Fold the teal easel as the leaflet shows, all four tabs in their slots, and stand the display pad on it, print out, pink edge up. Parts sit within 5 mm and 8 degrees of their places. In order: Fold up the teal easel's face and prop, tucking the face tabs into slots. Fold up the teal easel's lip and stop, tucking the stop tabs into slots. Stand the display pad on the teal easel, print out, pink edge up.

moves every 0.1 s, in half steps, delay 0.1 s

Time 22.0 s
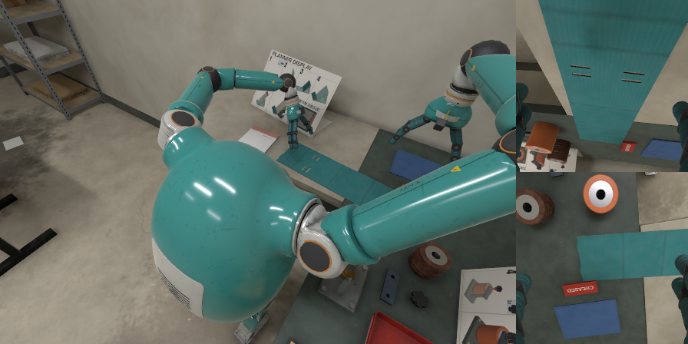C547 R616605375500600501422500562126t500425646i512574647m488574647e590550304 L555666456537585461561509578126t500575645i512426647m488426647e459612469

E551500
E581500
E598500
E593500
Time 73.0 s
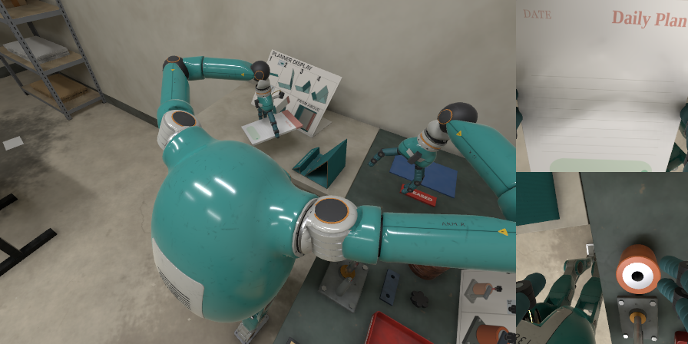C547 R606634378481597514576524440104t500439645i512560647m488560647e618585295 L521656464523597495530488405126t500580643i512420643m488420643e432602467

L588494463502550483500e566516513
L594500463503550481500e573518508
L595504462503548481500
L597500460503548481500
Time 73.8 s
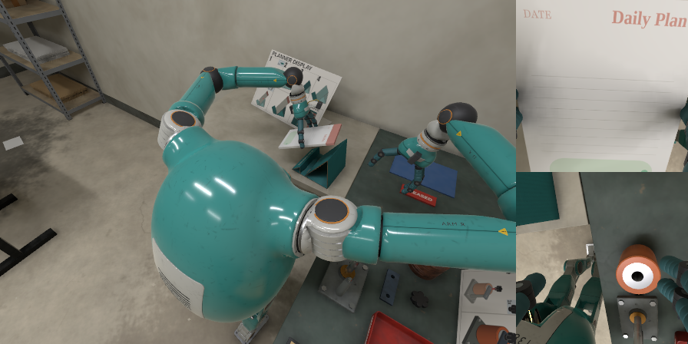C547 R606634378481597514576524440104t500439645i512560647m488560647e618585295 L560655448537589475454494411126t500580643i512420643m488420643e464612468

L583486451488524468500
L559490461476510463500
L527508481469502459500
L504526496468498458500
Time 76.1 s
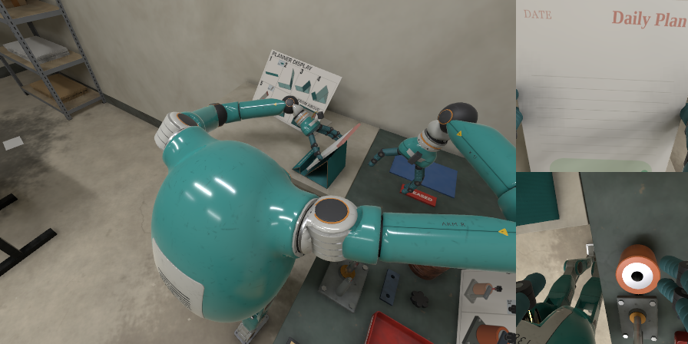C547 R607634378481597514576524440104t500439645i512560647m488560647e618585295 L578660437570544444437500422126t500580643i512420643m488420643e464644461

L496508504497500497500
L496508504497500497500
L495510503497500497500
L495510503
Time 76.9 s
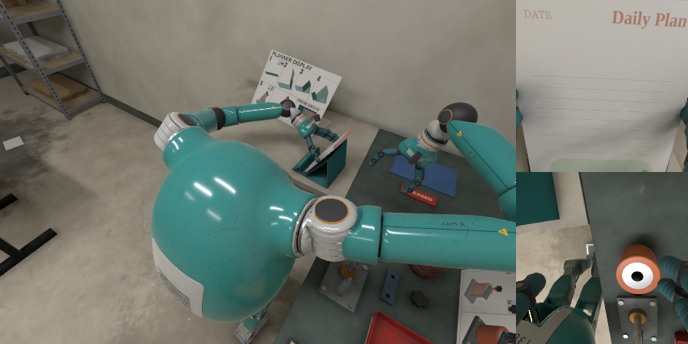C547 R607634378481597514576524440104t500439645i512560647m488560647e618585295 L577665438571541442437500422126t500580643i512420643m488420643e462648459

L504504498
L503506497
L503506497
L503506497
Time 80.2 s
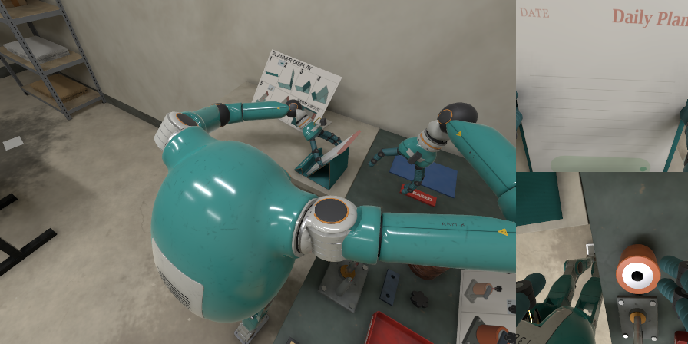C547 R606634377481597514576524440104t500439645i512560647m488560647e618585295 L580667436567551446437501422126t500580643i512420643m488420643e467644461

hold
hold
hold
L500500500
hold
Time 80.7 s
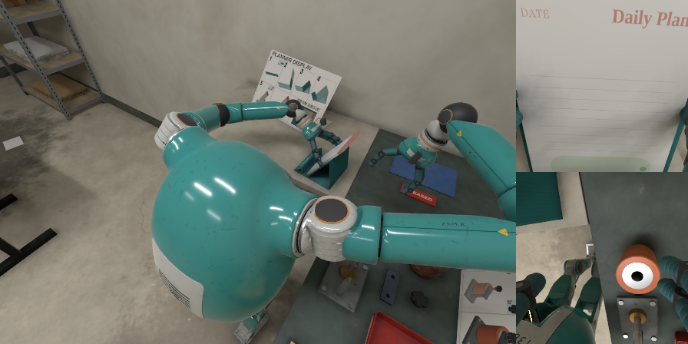C547 R607634378481597514576524440104t500439645i512560647m488560647e618585295 L580667436567551446437501422126t500579643i512420643m488420643e466644461

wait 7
Lt500486505i500511504m500512504
Lt500499501i500501501m500501501
Lt500501499i500499499m500499499
Lt500502498i500497498m500497498
Lt500503498i500496498m500497498
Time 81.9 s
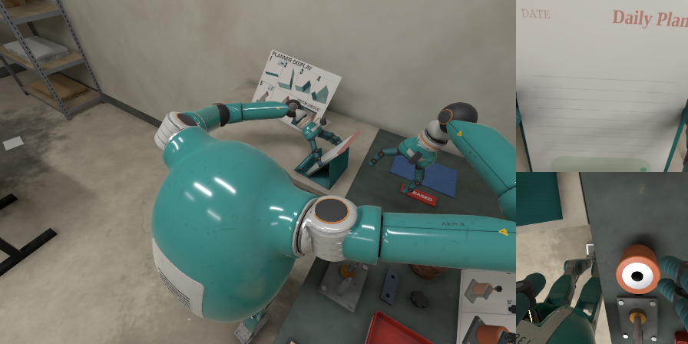C547 R607634378481597514576524440104t500439645i512560647m488560647e618585295 L580667436567551446437501422126t500581642i512419642m488419643e466644461

Lt500508495i500493495m500493495
Lt500515489i500484490m500486491
Lt500517486i500483488m500483488
Lt500512490i500488492m500487491
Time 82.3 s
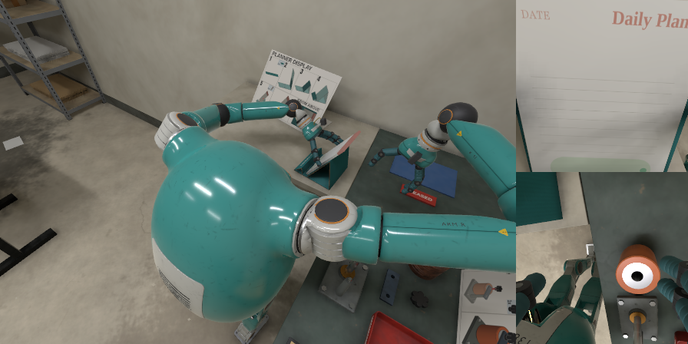C547 R607634378481597514576524440104t500439645i512560647m488560647e618585295 L580667436567551446437501422126t500589637i512411637m488412638e467644461

hold
hold
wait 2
L500504500
L493500505499500501500
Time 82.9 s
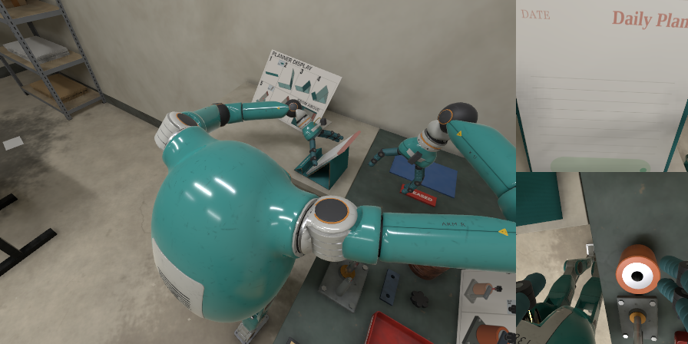C547 R607634378481597514576524440104t500439645i512560647m488560647e618585295 L580667436567551446437501422126t500601627i512399629m488399630e467644461

L480488517
L464468529
L451452540
L446440543
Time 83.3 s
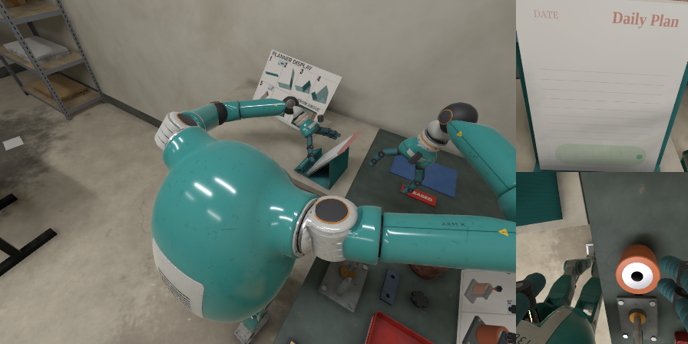C547 R607634378481597514576524440104t500439645i512560647m488560647e618585295 L576664439567551446437500422126t500601627i512399629m488399630e463642462

L446432543
L454436537
L469452526
L482472514
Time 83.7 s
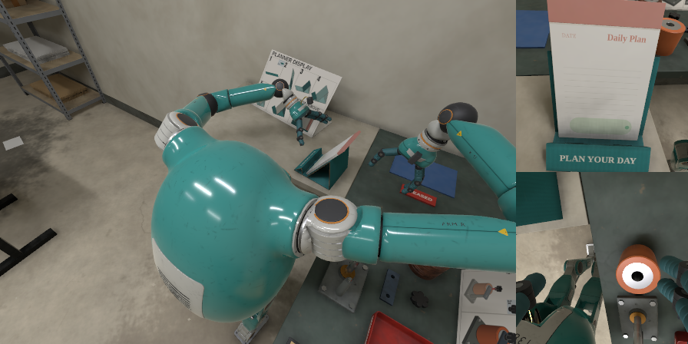C547 R607634378481597514576524440104t500439645i512560647m488560647e618585295 L564649449567551446437500422126t500601627i512399629m488399630e453634466

L492488506
hold
hold
hold
hold
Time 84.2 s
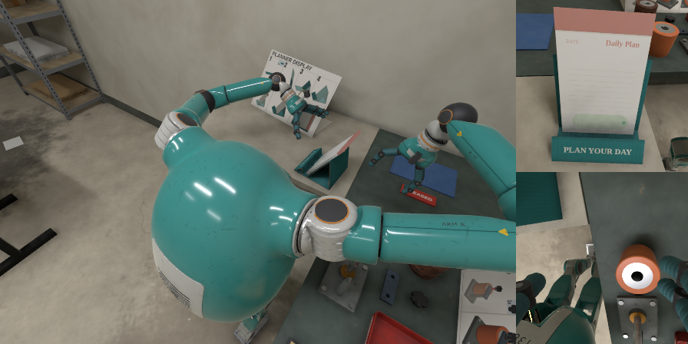C547 R607634378481597514576524440104t500439645i512560647m488560647e618585295 L562647450567551446437500422126t500601627i512399629m488399630e452633466

hold
L501502501
hold
hold
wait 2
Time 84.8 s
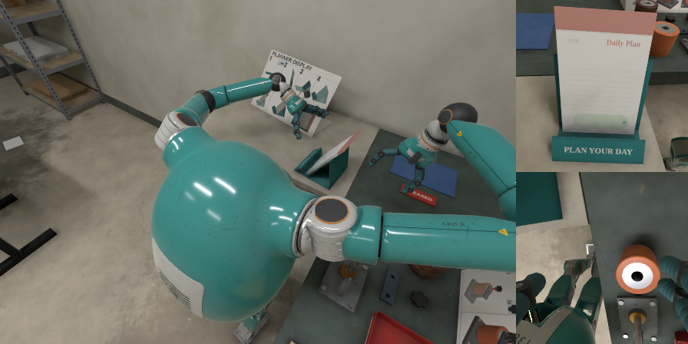C547 R607634378481597514576524440104t500439645i512560647m488560647e618585295 L563647450567551446437500422126t500601627i512399629m488399630e452633466

hold
hold
hold
hold
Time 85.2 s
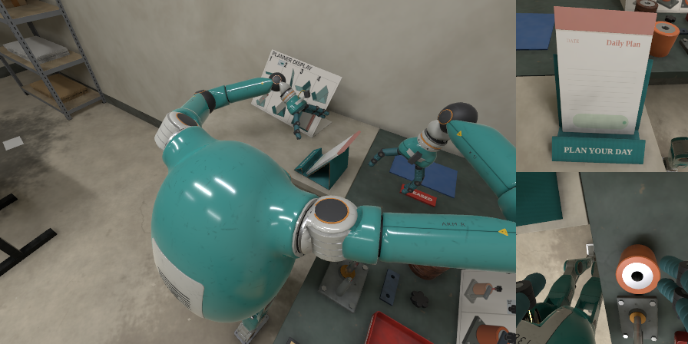C547 R607634378481597514576524440104t500439645i512560647m488560647e618585295 L563647450567551446437500422126t500601627i512399629m488399630e452633466

hold
hold
hold
hold
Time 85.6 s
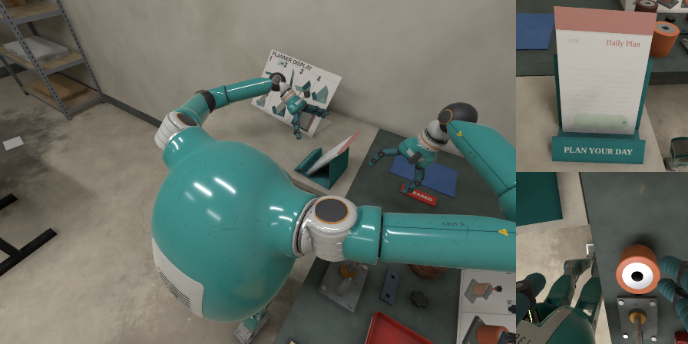C547 R607634378481597514576524440104t500439645i512560647m488560647e618585295 L563647450567551446437500422126t500601627i512399629m488399630e452633466

done
